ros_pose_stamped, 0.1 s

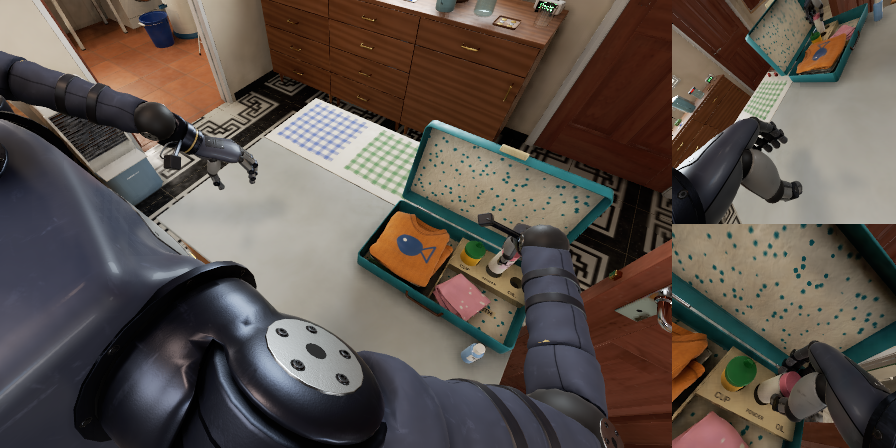R 624 -390 113, 0 0 -100, 100 -4 0, 33, tips 15 25 124, 21 70 125, 4 74 126, -12 67 122, -28 69 110. L 377 256 203, 0 0 -100, -80 59 0, 61, tips 15 -9 125, 21 -85 125, 4 -86 126, -12 -85 122, -27 -88 109. Base. Camera 87 -258 765, 47 33 -82, 57 -82 -1
right_pose: {position: {x: 0.6238, y: -0.3904, z: 0.1126}, orientation: {x: -0.721, y: -0.693, z: 0.002, w: 0.000}}
right_gripper: {position: 0.0325}
right_thumb: {thumb_x: 0.0153, thumb_y: 0.0245, thumb_z: 0.1240}
right_index: {index_x: 0.0207, index_y: 0.0702, index_z: 0.1253}
right_middle: {middle_x: 0.0043, middle_y: 0.0739, middle_z: 0.1255}
right_ring: {ring_x: -0.0124, ring_y: 0.0669, ring_z: 0.1218}
right_little: {little_x: -0.0278, little_y: 0.0691, little_z: 0.1095}
left_pose: {position: {x: 0.3773, y: 0.2563, z: 0.2028}, orientation: {x: -0.451, y: 0.893, z: 0.001, w: 0.003}}
left_gripper: {position: 0.0615}
left_thumb: {thumb_x: 0.0149, thumb_y: -0.0088, thumb_z: 0.1248}
left_index: {index_x: 0.0213, index_y: -0.0850, index_z: 0.1255}
left_middle: {middle_x: 0.0036, middle_y: -0.0856, middle_z: 0.1256}
left_ring: {ring_x: -0.0125, ring_y: -0.0855, ring_z: 0.1220}
left_little: {little_x: -0.0270, little_y: -0.0878, little_z: 0.1088}
base: {forward: 0.0000, left: 0.0000, turn_left: 0.000}

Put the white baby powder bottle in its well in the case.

right_pose: {position: {x: 0.6248, y: -0.3908, z: 0.1024}, orientation: {x: -0.721, y: -0.693, z: 0.002, w: -0.001}}
right_gripper: {position: 0.0173}
right_thumb: {thumb_x: 0.0153, thumb_y: 0.0335, thumb_z: 0.1220}
right_index: {index_x: 0.0211, index_y: 0.0669, index_z: 0.1241}
right_middle: {middle_x: 0.0043, middle_y: 0.0690, middle_z: 0.1241}
right_ring: {ring_x: -0.0124, ring_y: 0.0668, ring_z: 0.1217}
right_little: {little_x: -0.0277, little_y: 0.0689, little_z: 0.1095}
left_pose: {position: {x: 0.3772, y: 0.2566, z: 0.2025}, orientation: {x: -0.451, y: 0.893, z: 0.001, w: 0.002}}
left_gripper: {position: 0.0617}
left_thumb: {thumb_x: 0.0149, thumb_y: -0.0085, thumb_z: 0.1247}
left_index: {index_x: 0.0213, index_y: -0.0849, index_z: 0.1255}
left_middle: {middle_x: 0.0037, middle_y: -0.0858, middle_z: 0.1257}
left_ring: {ring_x: -0.0124, ring_y: -0.0853, ring_z: 0.1220}
left_little: {little_x: -0.0270, little_y: -0.0868, little_z: 0.1088}
base: {forward: 0.0000, left: 0.0000, turn_left: 0.001}
